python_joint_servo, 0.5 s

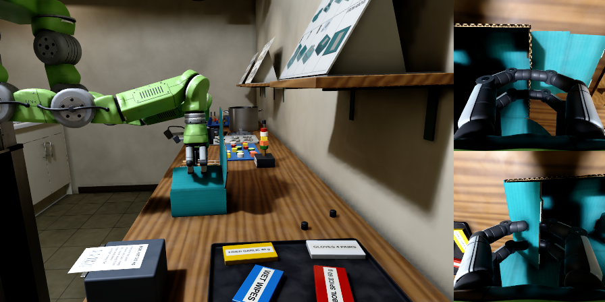R joints -17 12 59 34 45 -133 -27, 566 -69 110, 1 -8 -100, -4 100 -8, 3, tips 18 -9 128, 18 10 133, -18 11 133, -18 -9 128. L joints -9 7 54 41 47 -130 -32, 554 122 62, -3 0 -100, -4 100 0, 0, tips 18 7 128, 18 -3 128, -18 -6 128, -18 5 127. Torso joints 739. Base. Camera 650 -910 361, 0 98 -21, 100 -1 -3
right.servo_j([-0.299, 0.203, 1.034, 0.585, 0.777, -2.327, -0.475])
right.gripper.move(0.003)
right.move_thumb(0.018, -0.009, 0.128)
right.move_index(0.018, 0.010, 0.133)
right.move_middle(-0.018, 0.011, 0.133)
right.move_ring(-0.018, -0.009, 0.128)
left.servo_j([-0.151, 0.116, 0.937, 0.719, 0.827, -2.269, -0.557])
left.gripper.move(0.000)
left.move_thumb(0.018, 0.007, 0.128)
left.move_index(0.018, -0.003, 0.128)
left.move_middle(-0.018, -0.006, 0.128)
left.move_ring(-0.018, 0.005, 0.127)
torso.move(0.739)
base.move(0.000, 0.000, 0.000)

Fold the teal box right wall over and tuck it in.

right.servo_j([-0.274, 0.208, 1.003, 0.585, 0.861, -2.247, -0.520])
right.gripper.move(0.005)
right.move_thumb(0.018, -0.010, 0.128)
right.move_index(0.018, 0.012, 0.133)
right.move_middle(-0.018, 0.012, 0.133)
left.servo_j([-0.148, 0.136, 0.891, 0.700, 0.814, -2.240, -0.578])
left.move_thumb(0.018, -0.004, 0.121)
left.move_index(0.018, 0.016, 0.115)
left.move_middle(-0.018, 0.015, 0.115)
left.move_ring(-0.018, -0.016, 0.114)
torso.move(0.737)
